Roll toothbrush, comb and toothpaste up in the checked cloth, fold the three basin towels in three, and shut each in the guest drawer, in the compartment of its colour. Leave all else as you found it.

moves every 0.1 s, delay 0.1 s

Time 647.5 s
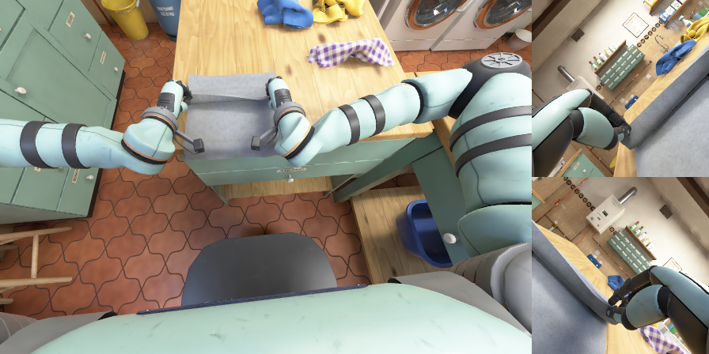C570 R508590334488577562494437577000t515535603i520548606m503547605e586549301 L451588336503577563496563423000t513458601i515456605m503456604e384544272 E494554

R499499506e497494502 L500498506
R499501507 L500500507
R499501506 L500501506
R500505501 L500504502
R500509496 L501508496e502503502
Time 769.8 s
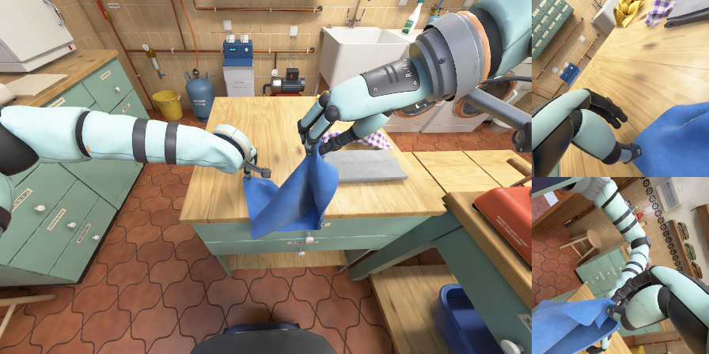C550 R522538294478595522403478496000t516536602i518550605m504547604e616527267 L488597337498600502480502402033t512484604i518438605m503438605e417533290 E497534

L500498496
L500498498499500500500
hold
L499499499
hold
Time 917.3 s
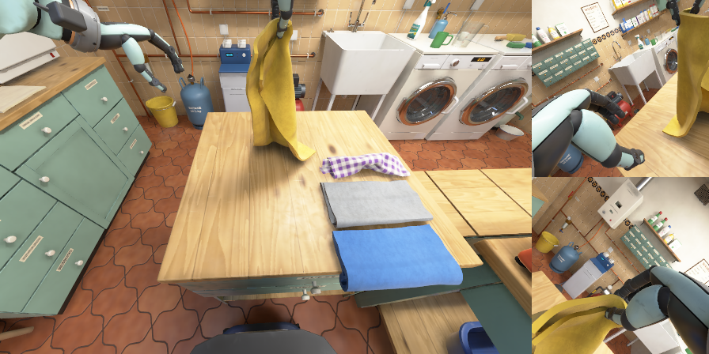C550 R509519348491592537489462592002t515532604i519546605m503548605e576487269 L449538349540591510466524409049t512492604i518430605m503429605e384526265 E497534

hold
R502498498 L502498498
R503498498
L502498498
hold
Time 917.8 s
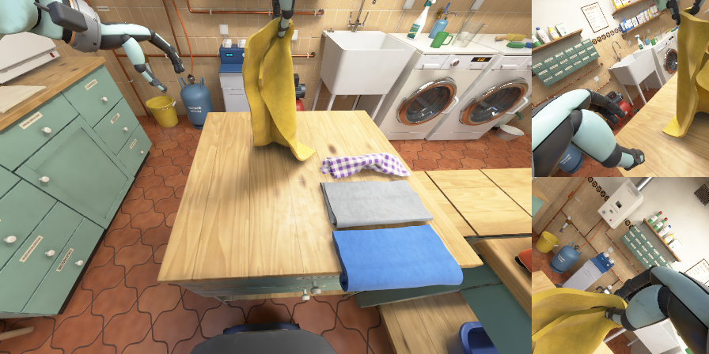C550 R509518348491592537489462592002t515532604i519546605m503548605e576487269 L450538349540591510466524409049t512492604i518430605m503429605e384526265 E497534

hold
hold
hold
B496500500
B484501501
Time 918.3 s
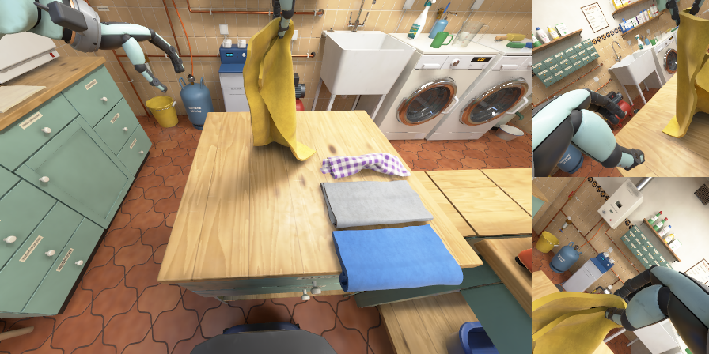C550 R509519348491592537489462592002t515532604i519546605m503548605e576487269 L450538349540591510466524409049t512492604i518430605m503429605e384525265 E497534

B469501501
B457502501
B450502502
B450502502
B457502502
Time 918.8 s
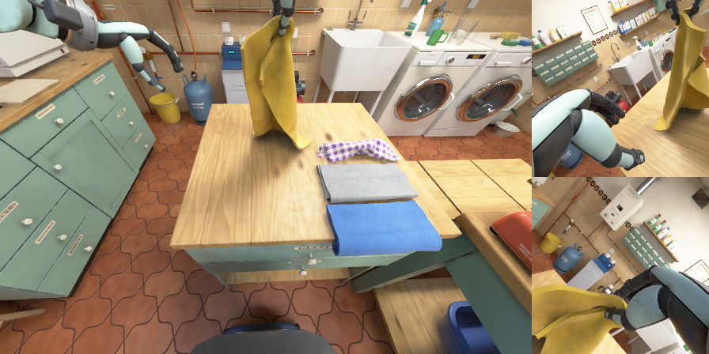C550 R509518347491592538489461591002t515532604i519546605m503548605e577486272 L450537348540591510466525409049t512492604i518430605m503429605e384525268 E497534

B469501502
L501504507 B485500501
hold
hold
hold
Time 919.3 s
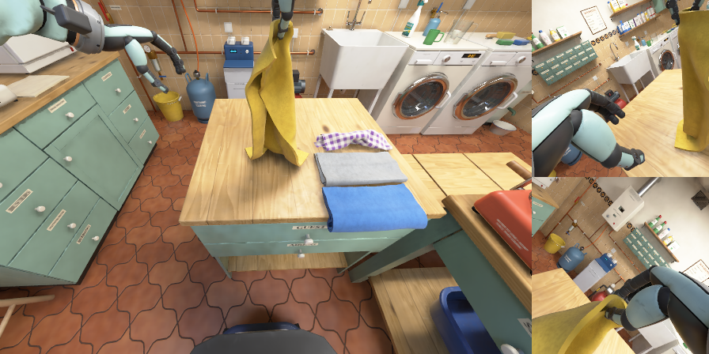C550 R509519349491592537489462592002t515532604i519546605m503548605e576487270 L450538350540591509466524409049t512492604i518430605m503429605e385526266 E497534

hold
hold
hold
hold
hold
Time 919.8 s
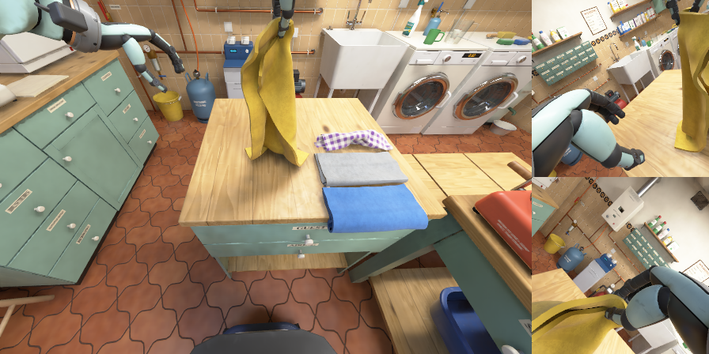C550 R509518348491592538489462592002t515532604i519546605m503548605e576487270 L450538349540591510466525409049t512492604i518430605m503429605e384526265 E497534

hold
hold
hold
hold
hold
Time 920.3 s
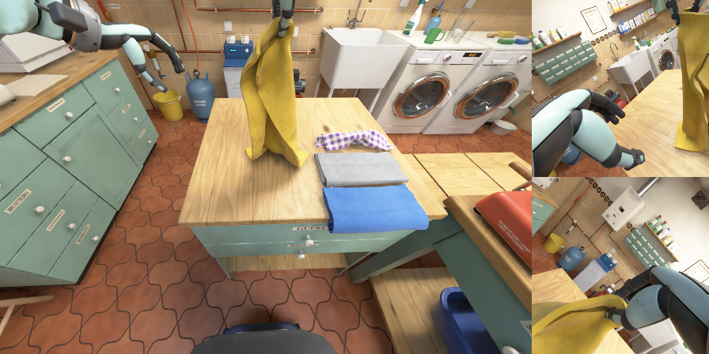C550 R509518348491592537489462592002t515532604i519546605m503548605e576487269 L450538349540591510466524409049t512492604i518430605m503429605e384526265 E497534

hold
hold
hold
hold
hold
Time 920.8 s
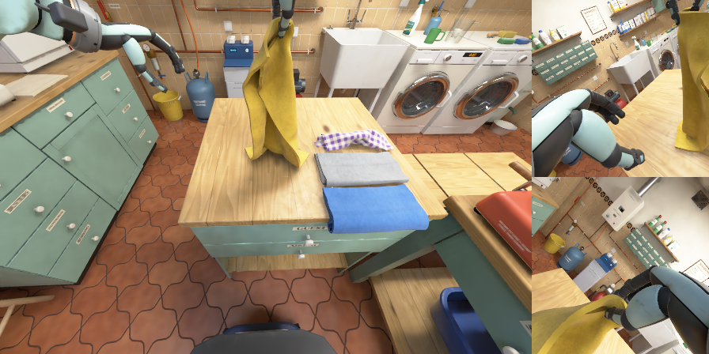C550 R509518348491592537489462592002t515532604i519546605m503548605e576487269 L450538349540591510466524409049t512492604i518430605m503429605e384526265 E497534

hold
hold
hold
hold
hold
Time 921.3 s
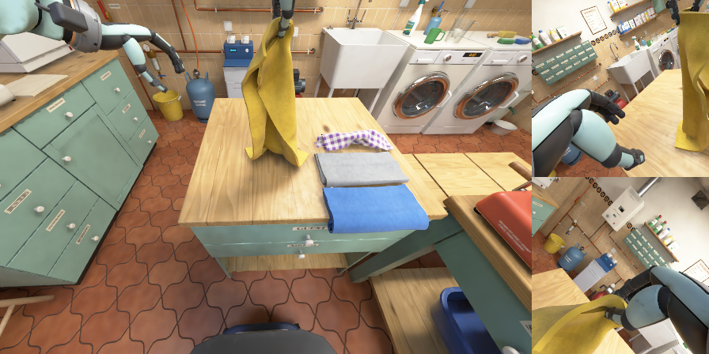C550 R509518348491592537489462592002t515532604i519546605m503548605e576487269 L450538349540591510466524409049t512492604i518430605m503429605e384526265 E497534

hold
hold
hold
hold
hold
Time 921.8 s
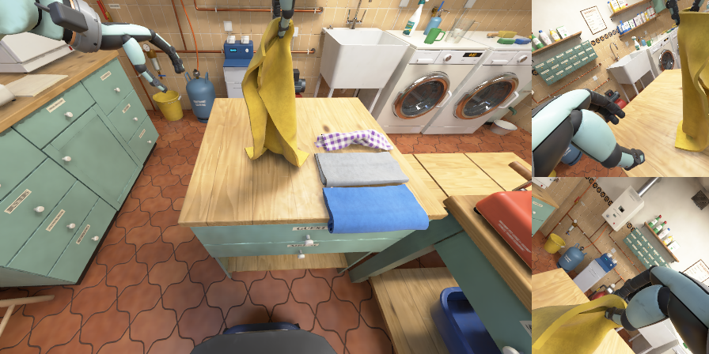C550 R509518348491592537489462592002t515532604i519546605m503548605e576487269 L450538349540591510466524409049t512492604i518430605m503429605e384526265 E497534

hold
hold
R497494491499501500500 L497502496501502501500
R494489483497501500500e495497499 L493506493502503503500
R492487479496501499500e496499501 L491506492503503503500
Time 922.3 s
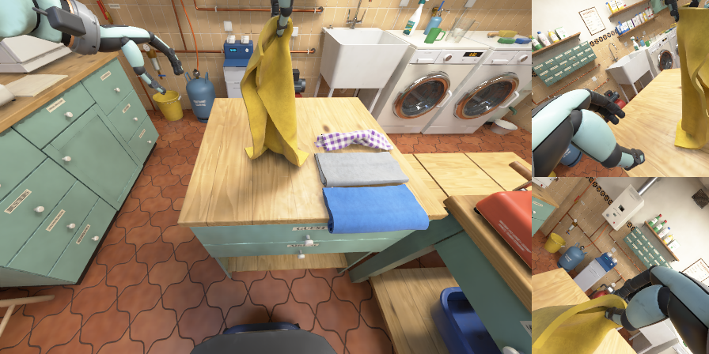C550 R508517346491593536489463592002t515532604i519546605m503548605e576486268 L449539348539592510464525410049t512492604i518430605m503429605e383526264 E497534

R493487479496502499500e496501502 L491506492503504502500
R493488480496502500500e496501502 L492506492502504503500
R493489480496502500500e496501502 L493506493502504503500
R494489479497502499500e495500502 L493506493503504503500
R494489479497501499500e495500502 L493507492503503503500
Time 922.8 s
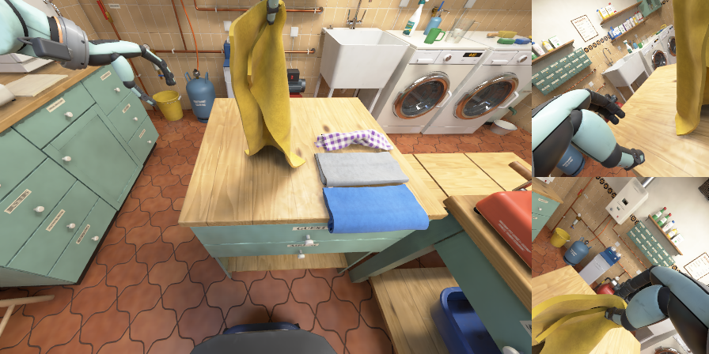C550 R503511335493595530492470595002t515532604i519546605m503548604e574485268 L443543345535593512457527414049t512492604i518430605m503429605e380528259 E497534

R494488479496501500500e494500502 L492506492502503503500
R493489479496502500500e492498500 L492507492502504503500
R493491478495501499500e492498501 L492509492502504502500
R494491475494500499500e493499500 L491510491503504502500
R495492473494501499500e494500500 L490509490503505502500
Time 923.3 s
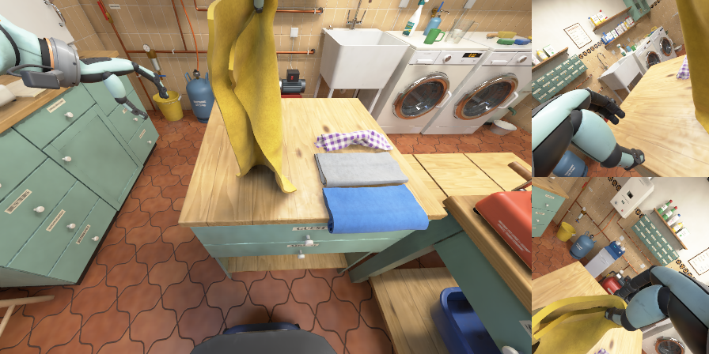C550 R499506323495597522494478597002t515532604i519546605m503548604e572484268 L438549342532594515450530419049t512492604i518430605m503429605e376530254 E497534

R496491472495501499500e494499500 L490508489503505502500
R495490472494500499500e494498500 L490508489503504502500
R494491472494500500500e492499502 L491509489502504502500
R495491472494501500500e492499501 L491510490502504503500
R497493473494501499500e492499500 L491510491503504503500
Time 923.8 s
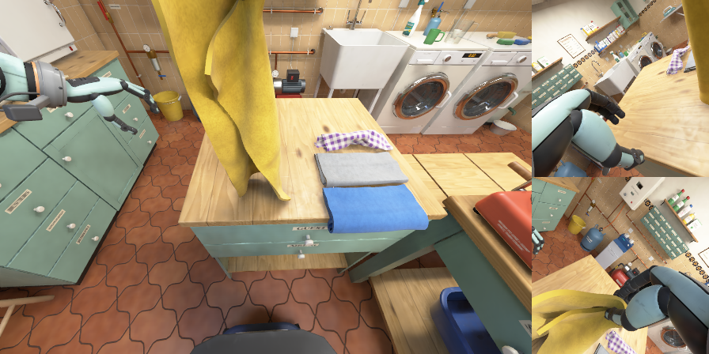C550 R495502308496599512495488599002t515532604i519546605m503547604e569483267 L432554337529594517442532425049t512492604i518430605m503429605e372532247 E497534

R499497474493500499500e494499500 L492509491503505502500
R500501475493500499500e497499499 L494509490504506502500
R500504475493500499500e497499499 L495510489504506502500
R499505474492500499500e497500501 L495510488504506502500
R499504475492500499500e497499499 L495510488504506502500
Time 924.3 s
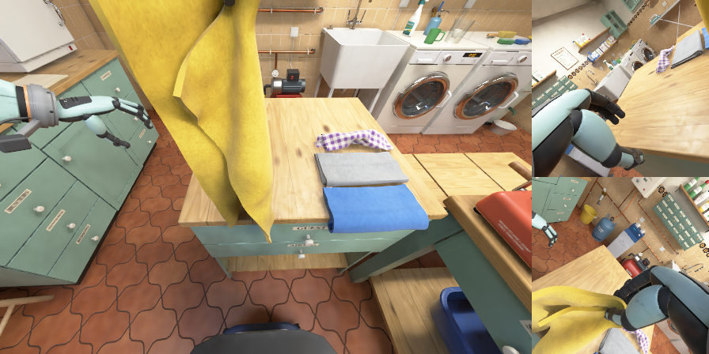C550 R494502293497600499495501600002t515532604i519546605m503547604e567481265 L428560332528594522433535434049t512492604i518430605m503429605e370532240 E497534

R499505477492500499500 L496509490504506502500
R500512485494500500500 L498505494
R501520494496500500500
R502523498
R502522499498500500500
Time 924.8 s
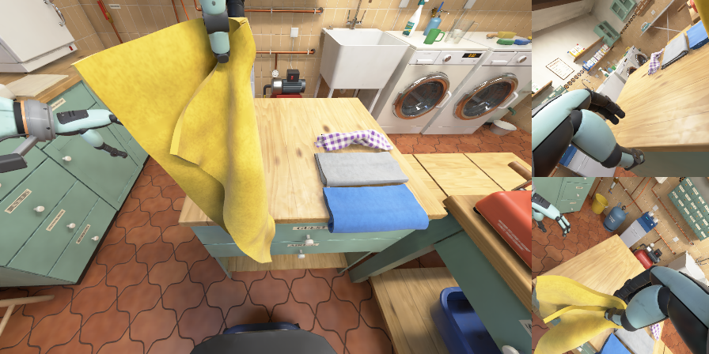C550 R493509285498599489495511599002t515531604i519545605m503547604e567481265 L427564329527593524428536440049t512492604i518430605m503429605e369532237 E497534

R501522498497500500500
R500522498497500500500
R501522499498500500500
R502521499498500500500
R502512499
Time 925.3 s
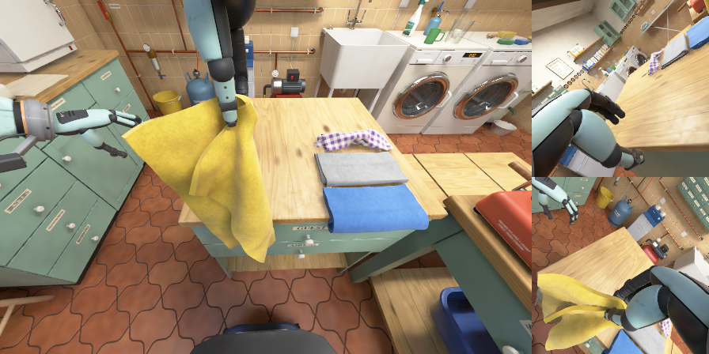C550 R493523285499599484495516599002t515531604i519545605m503547604e569485270 L427564329527593524429536440049t512492604i518430605m503429605e369532237 E497534

R501502499
hold
hold
hold
hold
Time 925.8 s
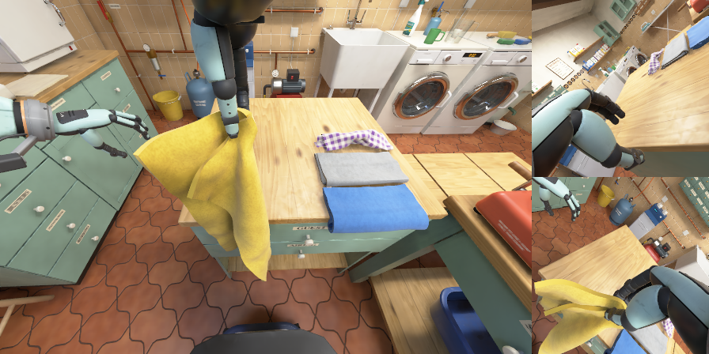C550 R493525285498599484495516599002t515531604i519545605m503547604e569486271 L427564329527593524429536440049t512492604i518430605m503429605e369532237 E497534

hold
hold
hold
hold
hold
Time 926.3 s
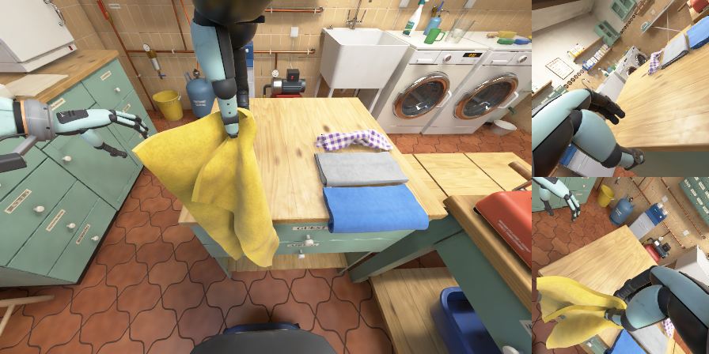C550 R493525285498599484495516599002t515531604i519545605m503547604e569486271 L427564329527593524429536440049t512492604i518430605m503429605e369532237 E497534

hold
hold
hold
hold
hold
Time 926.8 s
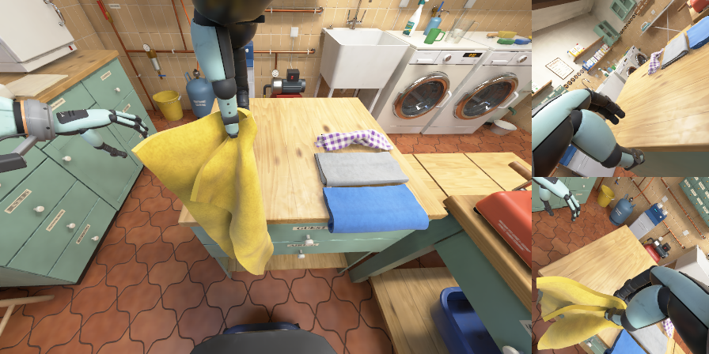C550 R493525285498599484495516599002t515531604i519545605m503547604e569486271 L427564329527593524429536440049t512492604i518430605m503429605e369532237 E497534

hold
hold
hold
hold
hold
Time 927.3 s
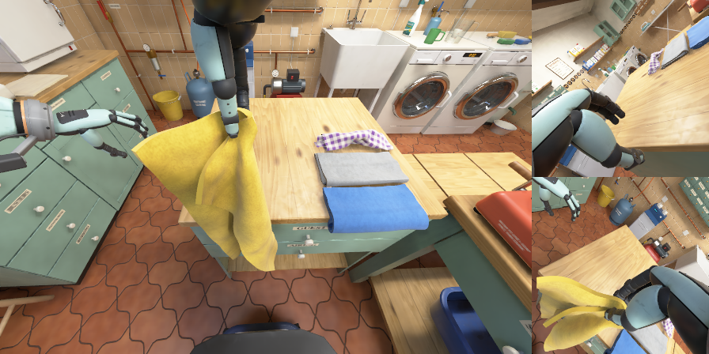C550 R493525285498599484495516599002t515531604i519545605m503547604e569486271 L427564329527593524429536440049t512492604i518430605m503429605e369532237 E497534

hold
hold
hold
hold
hold
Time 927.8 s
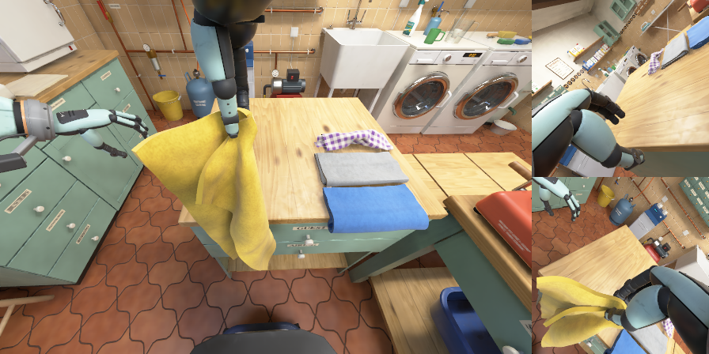C550 R493525285498599484495516599002t515531604i519545605m503547604e569486271 L427564329527593524429536440049t512492604i518430605m503429605e369532237 E497534

hold
hold
hold
hold
hold
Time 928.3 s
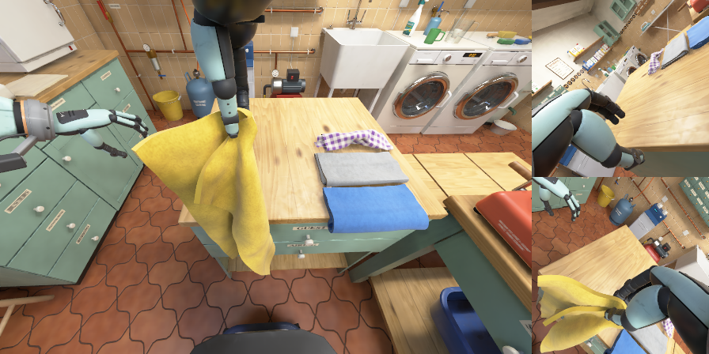C550 R493525285498599484495516599002t515531604i519545605m503547604e569486271 L427564329527593524429536440049t512492604i518430605m503429605e369532237 E497534

hold
hold
hold
hold
hold
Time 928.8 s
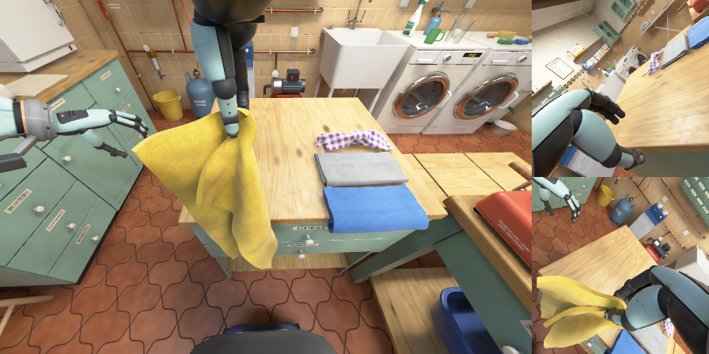C550 R493525285498599484495516599002t515531604i519545605m503547604e569486271 L427564329527593524429536440049t512492604i518430605m503429605e369532237 E497534

hold
hold
hold
hold
hold
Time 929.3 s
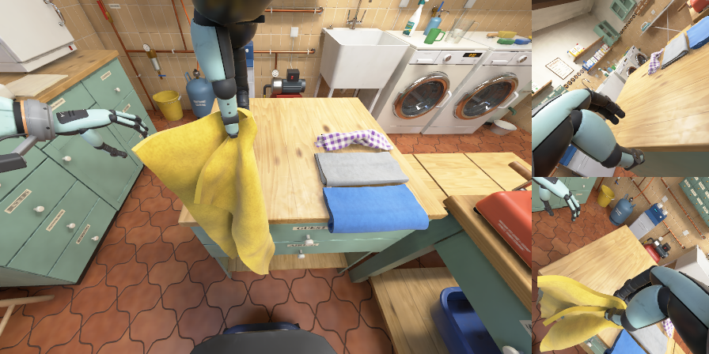C550 R493525285498599484495516599002t515531604i519545605m503547604e569486271 L427564329527593524429536440049t512492604i518430605m503429605e369532237 E497534

hold
hold
hold
hold
hold
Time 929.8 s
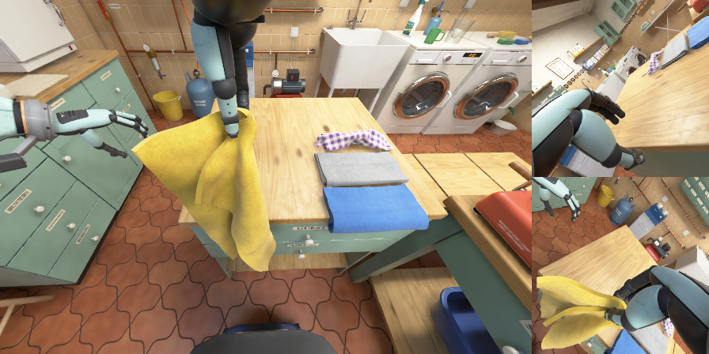C550 R493525285498599484495516599002t515531604i519545605m503547604e569486271 L427564329527593524429536440049t512492604i518430605m503429605e369532237 E497534

hold
hold
hold
hold
R501499500 B499500500
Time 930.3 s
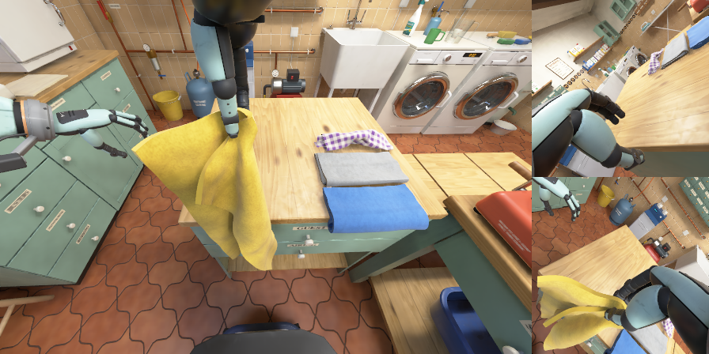C550 R493525285498599484495516599002t515531604i519545605m503547604e569486271 L427564329527593524429536440049t512492604i518430605m503429605e369532237 E497534

R501499502 B497500500
R501498503 B495500500
R501498504 B494500500
R501498506e497507508 B493500500
R501499508 B491500499
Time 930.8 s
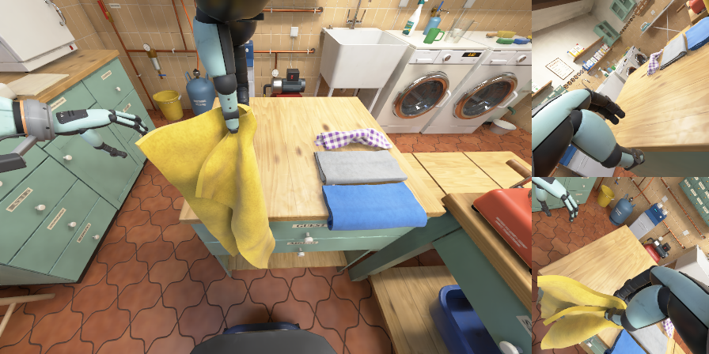C550 R493524288498599484495516599002t515531604i519545605m503547604e569487272 L427564329527593524429536440049t512492604i518430605m503429605e369532237 E497534

R500499510 B489500499
R500498510 B488500500
R501498511 B488500500
R501498513 B487500499
R500499514 B485500499
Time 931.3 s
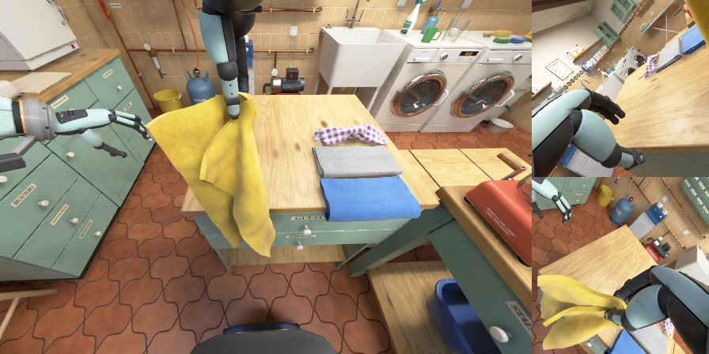C550 R492524294499599483495516599002t515531604i519545605m503547604e568489276 L427563329527593524429536440049t512492604i518430605m503429605e369532237 E497534

R500499514 B485500500
R500498514 B485500500
R500499515 B484500499
R500499515 B484500499
R500498515 B484500499
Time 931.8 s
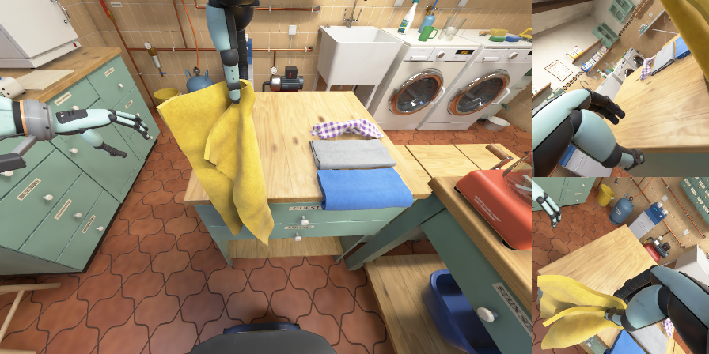C550 R492524303499599483495517598002t515531604i519545605m503547604e566492279 L427564329527593524429536440049t512492604i518430605m503429605e369532237 E497534

R500498515 B484500499
R500499514 B485500500
R500499513 B485500500
R500499513 B486500499
R501498512 B487500499
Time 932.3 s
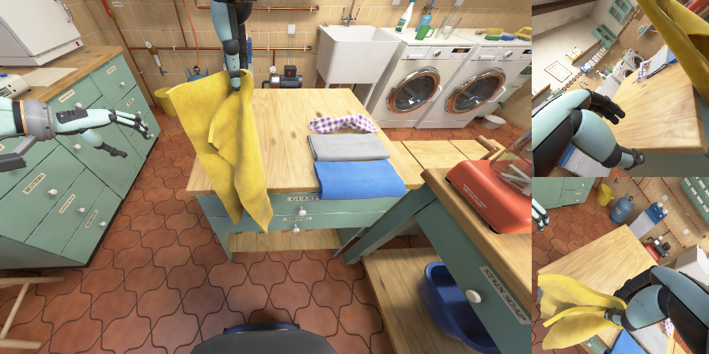C550 R491524312499599483495517598002t515531604i519545605m503547604e564495281 L427564329527593524429536440049t512492604i518430605m503429605e369532237 E497534

R501498512500499500500 B488500500
R500499510 B489500500
R500499508 B490500499
R501498507 B492500499
R501498506 B493500500
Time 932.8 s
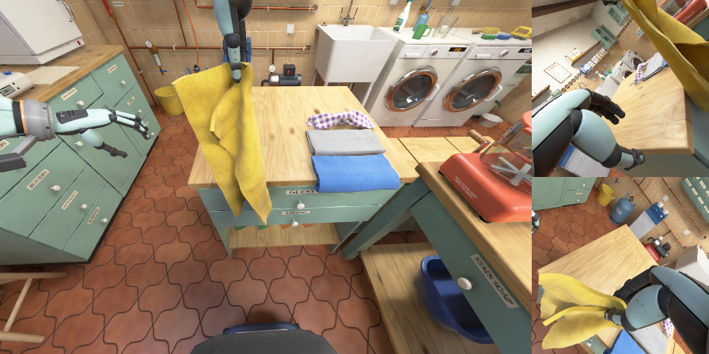C550 R491524318499599483495517598002t515531604i519545605m503547604e562497283 L427564329527593524429536440049t512492604i518430605m503429605e369532237 E497534

R501499505 B494500500
R501499502 B496500500
hold
hold
hold
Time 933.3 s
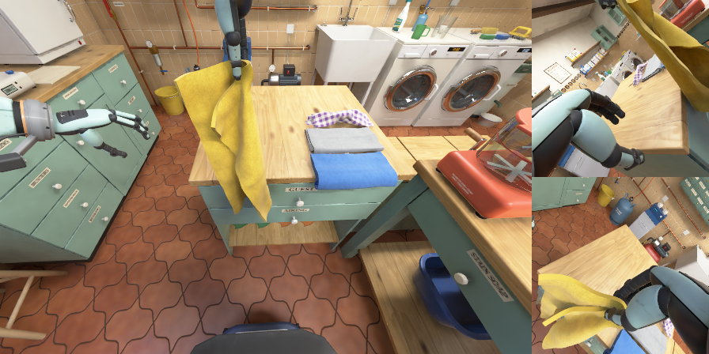C550 R491524320499599483494517598002t515531604i519545605m503547604e561498283 L427564329527593524429536440049t512492604i518430605m503429605e369532237 E497534

hold
hold
hold
L507489496497495497500
L512481494494490493500
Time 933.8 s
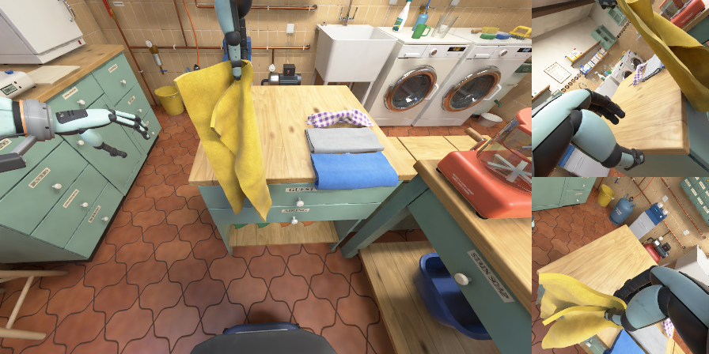C550 R491524320499599483495517598002t515531604i519545605m503547604e561498283 L427563329528593524430536439049t512492604i518430605m503429605e369532236 E497534

L514480492494488492500
L514481492494488492500
L515480491494488491500
L516479490494488491500i500501500m500501500
L516478492494488492500
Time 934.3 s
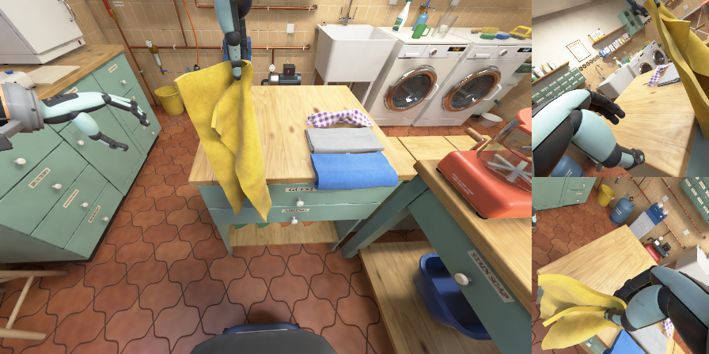C550 R491524320499599483495517598002t515531604i519545605m503547604e561498283 L434553324537591520452537421049t512492604i518430605m503429605e369527233 E497534

L516478493493488492500
L516479493493488491500
L514479494494488491500t500499500
L513479493494488492500
L514480492493488492500
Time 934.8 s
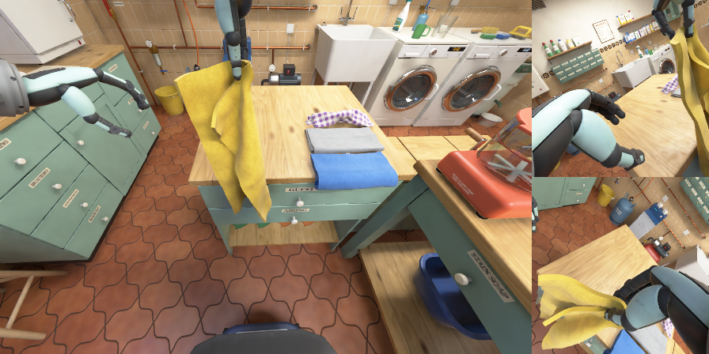C550 R491525320499599483495517598002t515531604i519545605m503547604e561498283 L441543320547587518477531408048t512491604i517430605m503430605e370525233 E497534

L515480492493488491500
L514479492494488491500m500501500
L513479492494488492500
L513480492493488492500
L514480492493489492500
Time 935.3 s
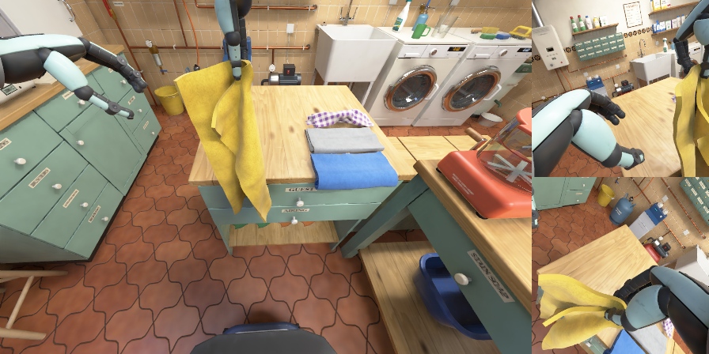C550 R491525320499599483495517598002t515531604i519545605m503547604e561498283 L448532315555581519504520402048t512491604i518430605m503431605e371523237 E497534

L514479492494488492500t500499500
L514479491494488491500i500501500
L515480491493488491500
L515480491493488492500
L513481493494489493500
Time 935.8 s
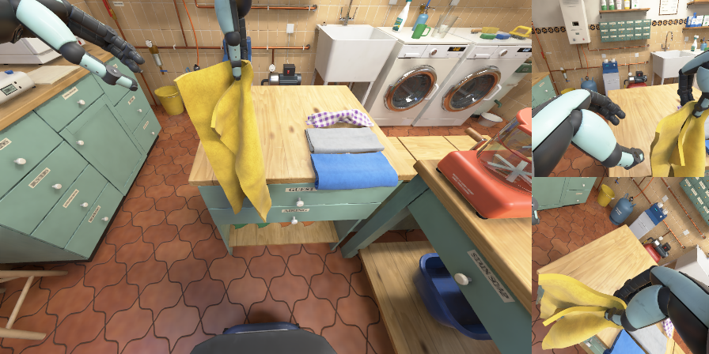C550 R491524320499599483495517598002t515531604i519545605m503547604e561498283 L456522310563574523529504404047t512490604i517431605m503431606e375519245 E497534

L508488496497494496500
L504495497
hold
L501498499500500500500
hold
